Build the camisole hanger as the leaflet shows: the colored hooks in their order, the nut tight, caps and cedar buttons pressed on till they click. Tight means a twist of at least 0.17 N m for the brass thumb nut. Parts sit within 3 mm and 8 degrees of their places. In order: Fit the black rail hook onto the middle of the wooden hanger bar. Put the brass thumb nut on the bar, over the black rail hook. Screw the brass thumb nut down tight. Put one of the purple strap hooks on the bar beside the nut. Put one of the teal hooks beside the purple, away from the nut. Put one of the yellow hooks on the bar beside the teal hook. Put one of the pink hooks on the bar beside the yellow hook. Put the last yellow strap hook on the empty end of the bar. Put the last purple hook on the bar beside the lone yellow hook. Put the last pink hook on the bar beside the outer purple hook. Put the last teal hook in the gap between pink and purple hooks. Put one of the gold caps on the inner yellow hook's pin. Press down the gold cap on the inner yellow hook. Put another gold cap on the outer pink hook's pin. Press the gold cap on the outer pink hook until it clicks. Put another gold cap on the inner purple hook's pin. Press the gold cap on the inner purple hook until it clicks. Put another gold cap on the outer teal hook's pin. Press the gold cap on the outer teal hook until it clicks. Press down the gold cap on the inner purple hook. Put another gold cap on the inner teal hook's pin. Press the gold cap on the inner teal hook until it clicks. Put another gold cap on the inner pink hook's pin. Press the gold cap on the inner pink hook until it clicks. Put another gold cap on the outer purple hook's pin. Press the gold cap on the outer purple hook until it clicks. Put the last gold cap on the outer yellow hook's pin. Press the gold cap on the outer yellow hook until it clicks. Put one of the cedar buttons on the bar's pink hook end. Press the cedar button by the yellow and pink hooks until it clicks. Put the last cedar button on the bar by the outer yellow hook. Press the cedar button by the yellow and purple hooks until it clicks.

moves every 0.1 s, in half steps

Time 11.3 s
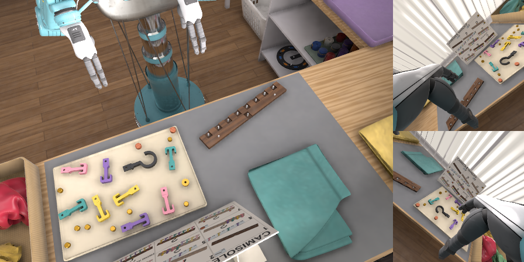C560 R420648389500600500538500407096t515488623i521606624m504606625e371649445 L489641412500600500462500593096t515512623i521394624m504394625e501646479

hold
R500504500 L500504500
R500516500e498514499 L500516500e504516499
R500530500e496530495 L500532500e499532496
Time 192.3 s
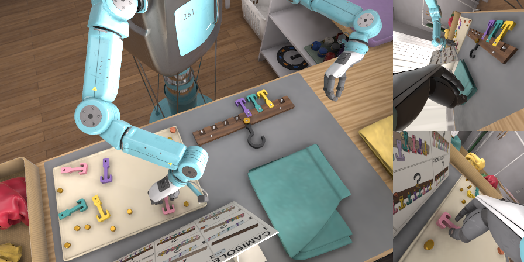C560 R465712310500600500404500474012t515528624i515566625m506543574e427650349 L604684386517586453586510550010t515466624i521441625m504441625e578646475

R500516500498498499500
R500514500
R498508501500500500500
hold
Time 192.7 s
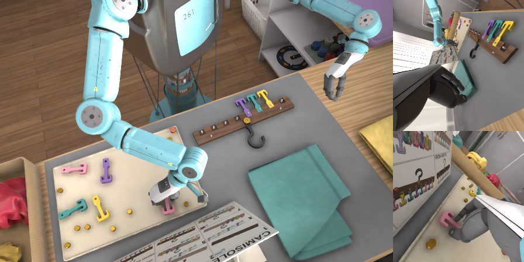C560 R465715310500600500404500473012t515528624i515566625m506543574e427651350 L604684386517586453586510550010t515466624i521441625m504441625e578646475

hold
Rt500501500i500497500
Rt500504500i500495500
Ri500495500
Ri500495500
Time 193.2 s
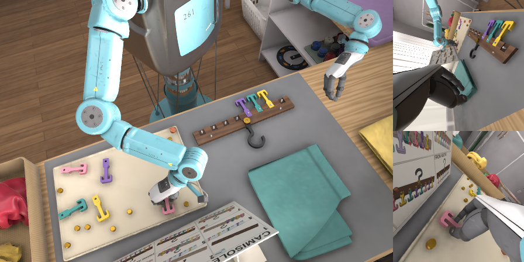C560 R465715310500600500404500473006t515531624i516561626m506543574e427651350 L604684386517586453586510550010t515466624i521441625m504441625e578646475

Rt500503500i501495500
Ri501495500
Rt500503500i501494500
Rt500503501i500495500
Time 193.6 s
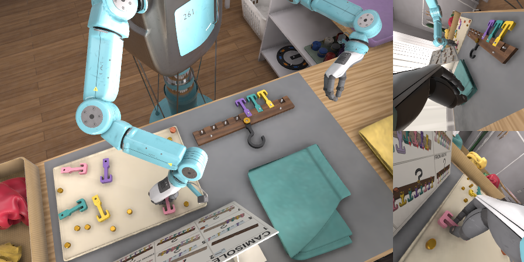C560 R465715310500600500404500473002t515533624i516556626m506543574e427651349 L604684386517586453586510550010t515466624i521441625m504441625e578646475

Rt499500500i500498499
Rt501508497i502491496m500500499
Rt502517493i503483492m500500497
Rt503523491i504479490
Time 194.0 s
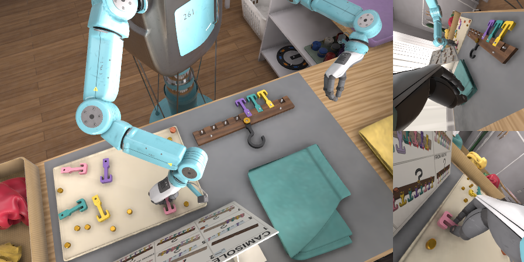C560 R465715310500600500404500473000t515535624i516554625m506544572e427651349 L604684386517586453586510550010t515466624i521441625m504441625e578646475

Rm500500497
Rm500500497
R500496500m500500497
R500494500m500500497
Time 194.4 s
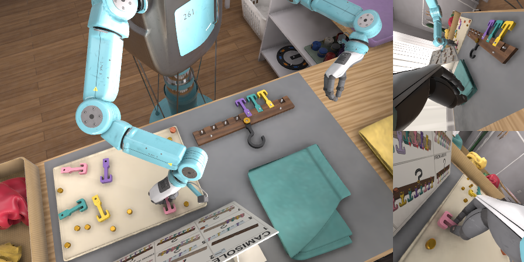C560 R465714310500600500404500473000t515535624i516554625m506544569e427651349 L604684386517586453586510550010t515466624i521441625m504441625e578646475

R500492500
R501492502m500500497
R503490503
R505490503
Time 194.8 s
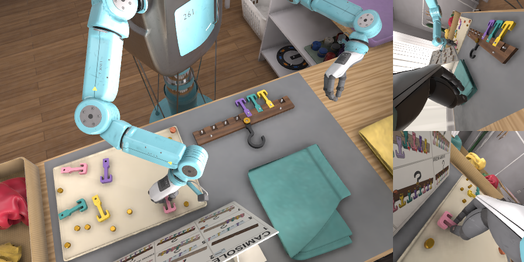C560 R465712310500600500404500473000t515535624i516554625m507544566e426650349 L604684386517586453586510550010t515466624i521441625m504441625e578646475

R505488503m500500497
R506488507500498500500
R508488508500494500500
R511488509500490500500m500501499
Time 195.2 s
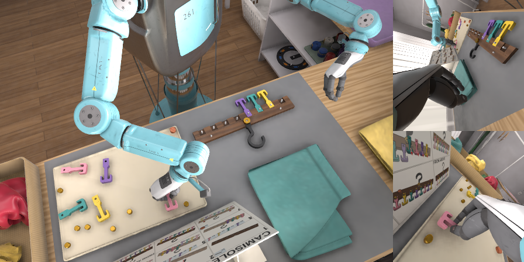C560 R467710311500600500405500470000t515535624i516554625m507544563e426650349 L604684386517586453586510550010t515466624i521441625m504441625e578646475

R511488511500486500500
R514488513500482500500
R515486517500478500500e493488496
R517486518500474500500
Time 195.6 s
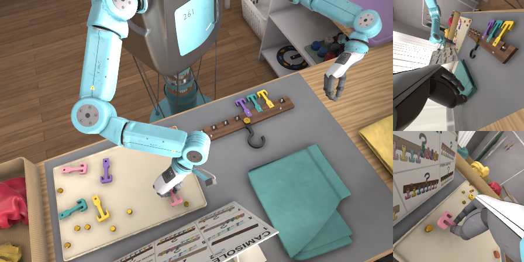C560 R469708314500600499409500459000t515535624i516554625m507545563e425648349 L604684386517586453586510550010t515466624i521441625m504441625e578646475

R520486521500468500500
R522488525500464500500
R523488525500462500500
R527488528502462499500
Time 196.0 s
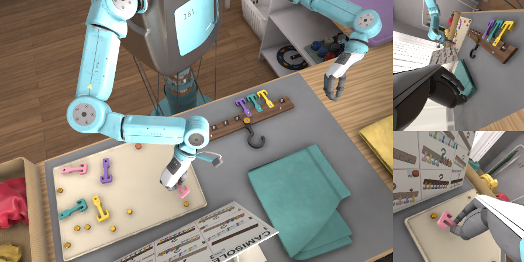C560 R475704320500600499425500434000t515535624i516554625m507545563e423647348 L604684386517586453586510550010t515466624i521441625m504441625e578646475

R531486529500464500500
R531488531500464500500
R535488536500462500500
R536490540500462500500
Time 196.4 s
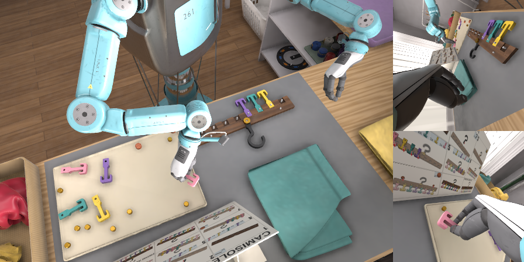C560 R482702327500600499446499416000t515535624i516554625m507545563e423646348 L604684386517586453586510550010t515466624i521441625m504441625e578646475

R540490541501462498500
R543492542501462498500e513500496
R544492546500462500500
R545492548500462500500
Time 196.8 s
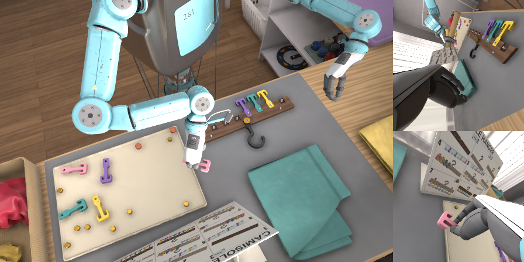C560 R491700336501600500472500404000t515535624i516554625m507545563e426647348 L604684385517586453586510550010t515466624i521441625m504441625e578646475

R547492549500464500500
R549494551500464500500
R552494552500462500500
R554496553502462499500
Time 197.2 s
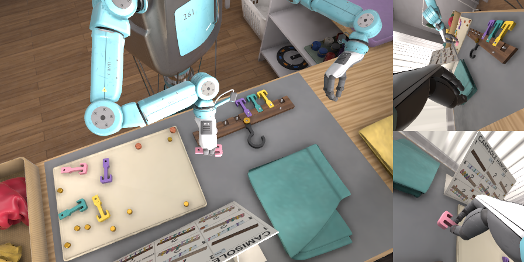C560 R502698347501600500499500400000t515535624i516554625m507545563e432650348 L604684386517586453586510550010t515466624i521441625m504441625e578646475

R555496555501462498500e536508502
R555496555499462498500
R555498555500462500500
R551498554502464499500
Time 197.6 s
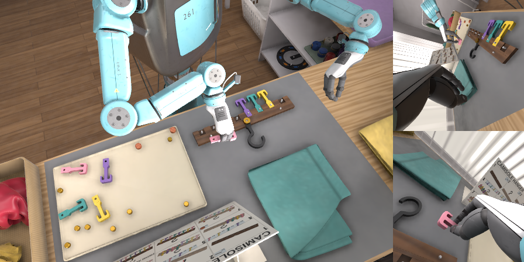C560 R514698359501600500527500404000t515535624i516554625m507545563e440653349 L604684386517586453586510550010t515466624i521441625m504441625e578646475

R532500533502478499500
R511500511
hold
hold
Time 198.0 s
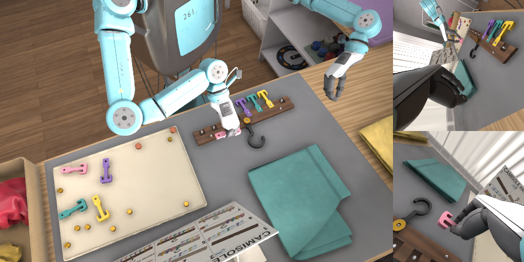C560 R517698362501600501533500406000t515535624i516554625m507545563e443654350 L604684385517586453586510550010t515466624i521441625m504441625e578646475

R523500523499484498500
R546500547499468498500e537502504
R555500557500462500500
R553502556500462500500
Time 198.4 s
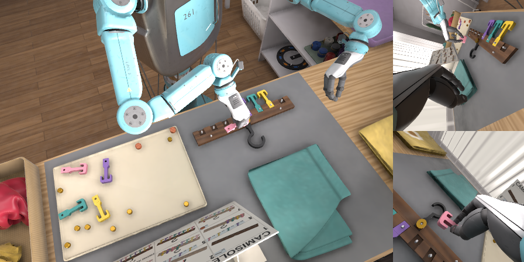C560 R526698371501600501553500415000t515535624i516554625m507545563e450654351 L605684386517586453586510550010t515466624i521441625m504441625e578646475

R553502556500462500500
R552502554500462500500
R552502552502462499500e540496510
R550506552502462499500
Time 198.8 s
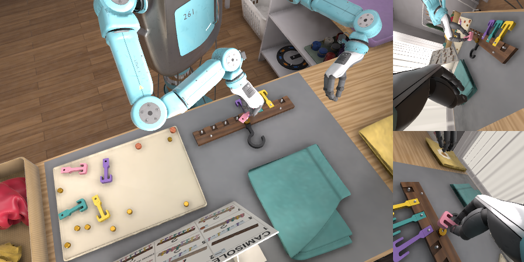C560 R537699382501600501574500433000t515535624i516554625m507545563e459655353 L604684386517586453586510550010t515466624i521441625m504441625e578646475

R549506551501462498500
R547508549499462498500t504522491i504480491
R544506546499462498500
R543506544502462499500e531490508
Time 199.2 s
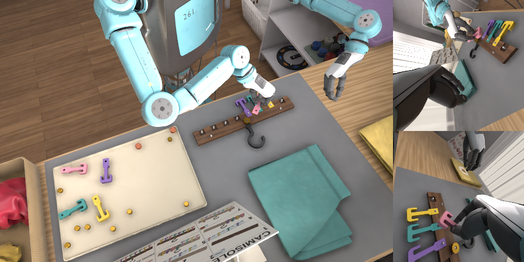C560 R547700393501600501590500457000t515536623i516554625m507545563e466655356 L604684386517586453586510550010t515466624i521441625m504441625e578646475

R540508541502462499500
R540508539502462499500
R535510536502462499500
R534508534501462498500
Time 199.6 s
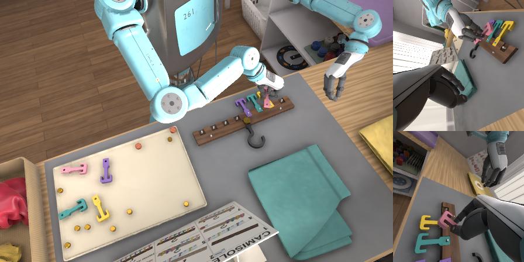C560 R556702401500600502599500484000t515536623i516554625m507545563e473653358 L604684386517586453586510550010t515466624i521441625m504441625e578646475

R531510531499462498500
R529512529500464500500
R526510526502464499500e526482505
R523512525502464499500
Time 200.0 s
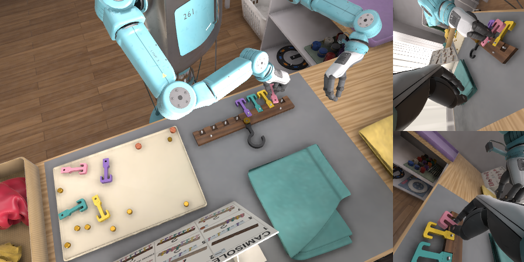C560 R562705407500600502599500511000t515536623i516554625m507545563e478650360 L604684386517586453586510550010t515466624i521441625m504441625e578646475

R522510519500466500500
R517512518500470500500
R517510516502476499500
R513512515502480499500
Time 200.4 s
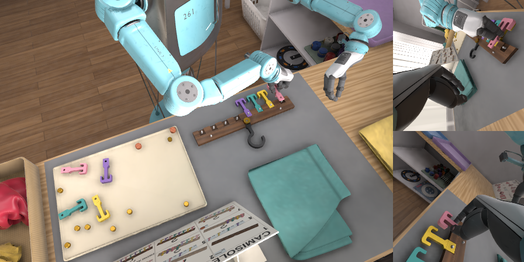C560 R566707411499600503595500532000t515536623i516554625m507545563e483647362 L604684386517586453586510550010t515466624i521441625m504441625e578646475

R511510511500484500500
R511510509500488500500
R508510508
R507512509500498500500
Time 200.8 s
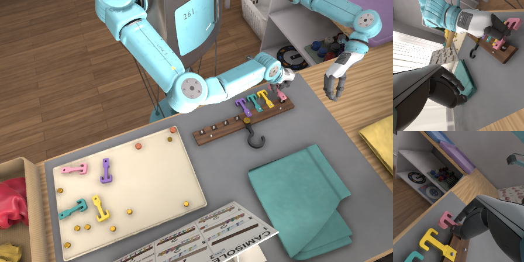C560 R568709413499600503592500538000t515536623i516554625m507545563e486647364 L604684386517586453586510550010t515466624i521441625m504441625e578646475

R504510507500498500500
R503510503
R502508501
R501508502
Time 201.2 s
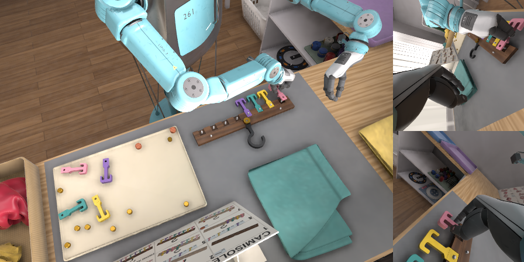C560 R568711413499600502592500539000t515536623i516554625m507545563e487648365 L604684386517586453586510550010t515466624i521441625m504441625e578646475

R501508502
R501508502
hold
hold
hold
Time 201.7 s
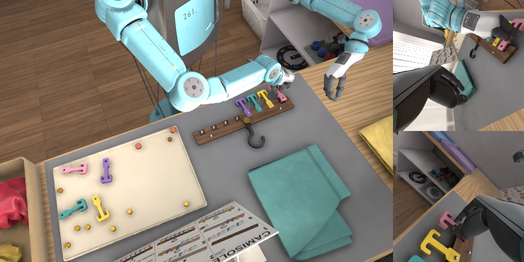C560 R569713414499600502592500539000t515536623i516554625m507545563e487649366 L604684386517586453586510550010t515466624i521441625m504441625e578646475

R499502498501504496500
R499504498502506493500
R498504499504506493500
R498502499502506493500
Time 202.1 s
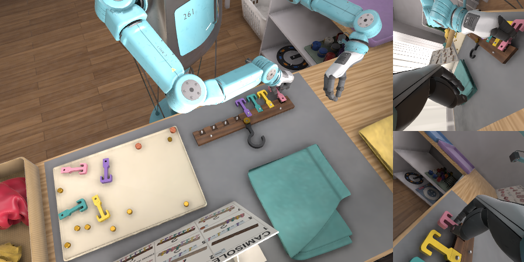C560 R568713414503600504593496536000t515536623i516554625m507545563e484651365 L604684386517586453586510550010t515466624i521441625m504441625e578646475

R499502498501504496500
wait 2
R500500500
hold
R500502500500498500500
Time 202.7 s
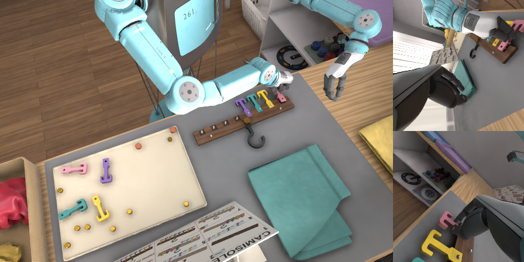C560 R568713413505600504594494534000t515536623i516554625m507545563e483652365 L604684386517586453586510550010t515466624i521441625m504441625e578646475

hold
R500502500
R500504500501500502500
R500508500
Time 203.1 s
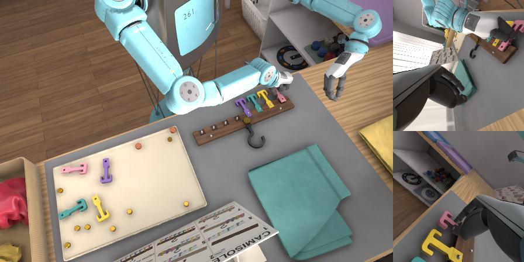C560 R568714413505600504593494535000t515536623i516554625m507545563e483652365 L604684386517586453586510550010t515466624i521441625m504441625e578646475

R500506500
R500504500
hold
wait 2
R498502501
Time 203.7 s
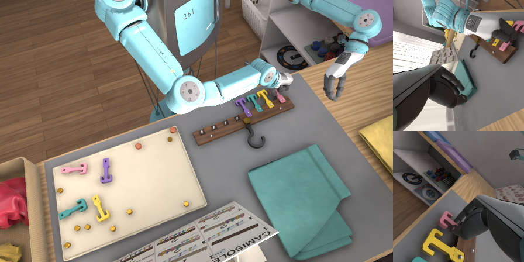C560 R569715413504600505593494535000t515536623i516554625m507545563e484652366 L604684386517586453586510550010t515466624i521441625m504441625e578646475

R498504499
R498506499
R500506500
R500506500
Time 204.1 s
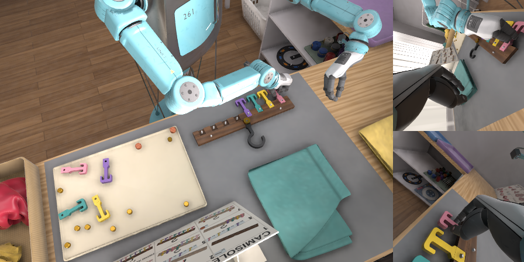C560 R568716413504600505593494535000t515536623i516554625m507545563e483652366 L604684386517586453586510550010t515466624i521441625m504441625e578646475

R500506500
R500504500
hold
hold
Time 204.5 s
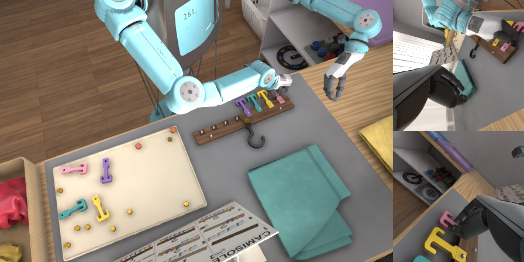C560 R568717413504600505593494535000t515536623i516554625m507545563e483653366 L604684386517586453586510550010t515466624i521441625m504441625e578646475

Rt501511497i502489496
Rt499500500i500499500
Rt500499500i500501500
R500502500t501499500i500501500
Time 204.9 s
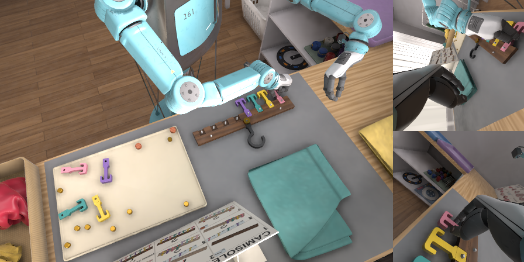C560 R568717413504600505593494535002t515534624i516556626m507545563e483653366 L604684386517586453586510550010t515466624i521441625m504441625e578646475

Rt501499499i500502499
Rt500498500i499503500
Rt500493500i499509500m500499504
hold
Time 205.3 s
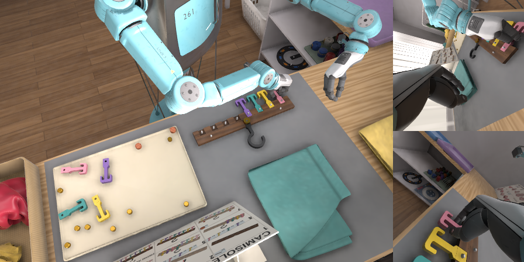C560 R568717413504600505593494535009t515530624i515562625m507544565e483653366 L604684386517586453586510550010t515466624i521441625m504441625e578646475

Rt500497501m500499508
Ri500502500m500500505
Rm500501504
Rm500500502
Rm499500502
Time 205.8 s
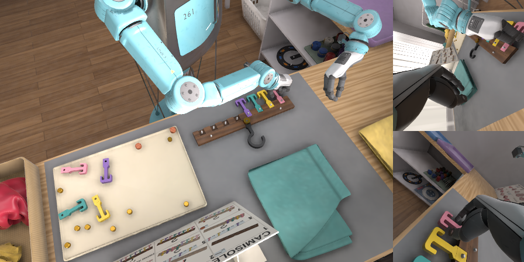C560 R568717413504600505593494535012t515528625i515566625m507544572e483653366 L604684386517586453586510550010t515466624i521441625m504441625e578646475

Rm499500502
Rm500500502
R500498500t500501500m500500502
R500496500
R499492498
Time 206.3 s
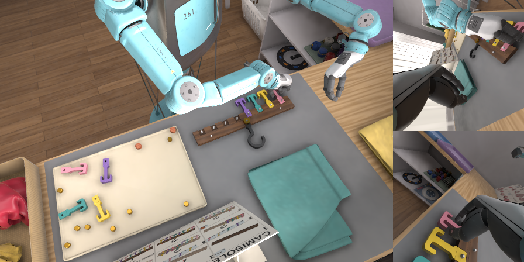C560 R568716413504600505593494535011t515529625i515566625m506544574e483653366 L604684386517586453586510550010t515466624i521441625m504441625e578646475

R498492499
R497490497
R497490497
R495488495
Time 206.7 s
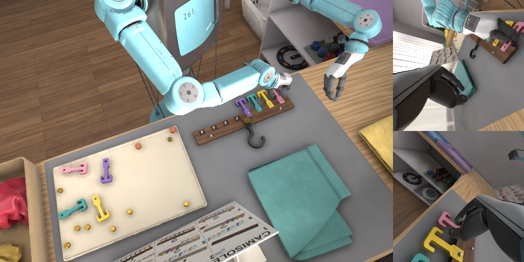C560 R567714413504600505593494535011t515529625i515566625m506544574e483652365 L604684386517586453586510550010t515466624i521441625m504441625e578646475

R492488492e496488487
R491488490
R489488489
R486488487500504500500
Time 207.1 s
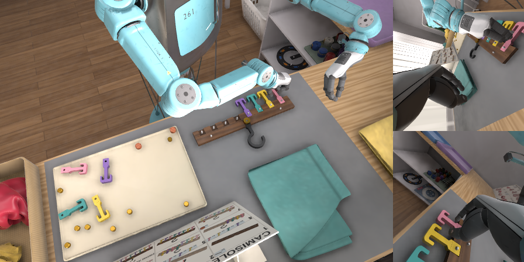C560 R565712411504600505594494535011t515529625i515566625m506544574e481650362 L604684386517586453586510550010t515466624i521441625m504441625e578646475

R483486484500510500500
R478488481500514500500t500499500
R477488477498516501500
R475488476498520501500
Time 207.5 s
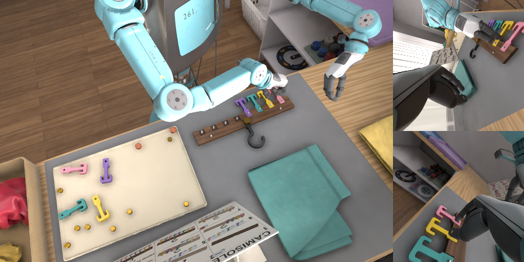C560 R561709406505600503597494525012t515528625i515566625m506544574e476651359 L604684386517586453586510550010t515466624i521441625m504441625e578646475

R472488473500526500500
R467488470501530502500
R462488467501532502500
R459488464498534501500
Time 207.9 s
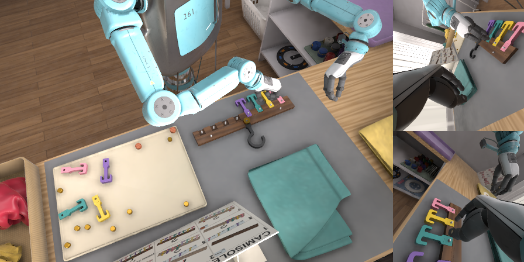C560 R553706400505600503600495502012t515528625i515566625m506544574e468653356 L604684386517586453586510550010t515466624i521441625m504441625e578646475

R456486460498534501500e458504483
R453488457501534502500
R448490454501534502500
R445490453498534501500
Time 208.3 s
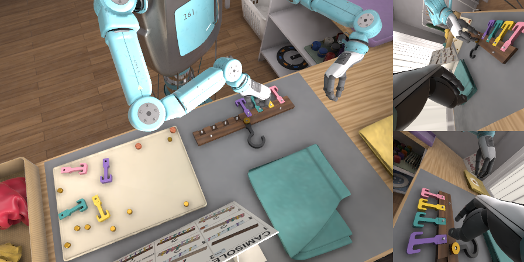C560 R542703390505600501597495477012t515528625i515566625m506544574e457654353 L604684386517586453586510550010t515466624i521441625m504441625e578646475

R440488450498534501500
R437488447501534502500
R435490446501534502500e443486483
R431492445499534502500
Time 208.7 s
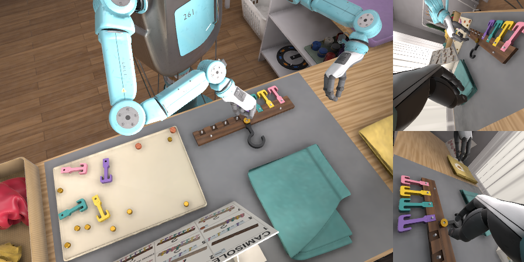C560 R529701379505600500588496453012t515528625i515566625m506544574e445653350 L604684385517586453586510550010t515466624i521441625m504441625e578646475

R428492443499534502500
R426494442501534502500
R423494441501534502500
R421494439500534500500e431462492
